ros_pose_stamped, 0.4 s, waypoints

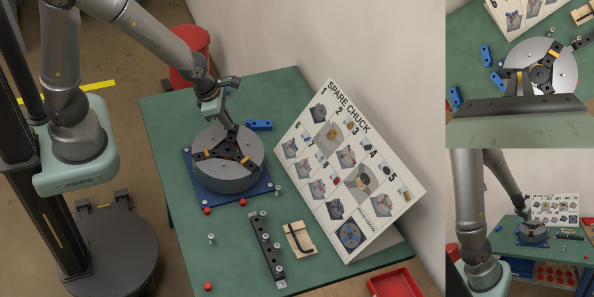R 462 -130 156, 39 -18 -90, -41 -91 0, 11. Base. Camera 156 -967 1140, 21 59 -78, 95 -31 1
pose: {position: {x: 0.4619, y: -0.1298, z: 0.1562}, orientation: {x: 0.953, y: -0.205, z: 0.217, w: 0.046}}
gripper: {position: 0.0107}
base: {forward: 0.0000, left: 0.0000, turn_left: 0.000}

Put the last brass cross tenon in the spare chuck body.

pose: {position: {x: 0.4752, y: -0.1227, z: 0.1331}, orientation: {x: 0.941, y: -0.256, z: 0.215, w: 0.058}}
gripper: {position: 0.0000}
